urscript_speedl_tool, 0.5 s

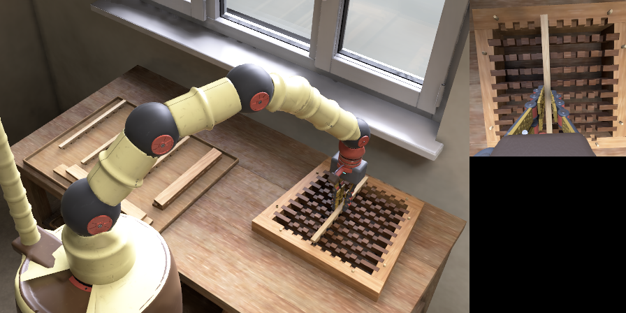R 321 1305 1194, 0 100 0, 79 0 -61, 13. Base. Camera 1388, 0 68 73, 100 0 0

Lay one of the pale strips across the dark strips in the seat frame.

speedl(in_tool([0.002, 0.004, 0.004, 0.00, 0.00, 0.00]), a=5)
rq_move(237)
set_base([0.000, 0.000, 0.000])
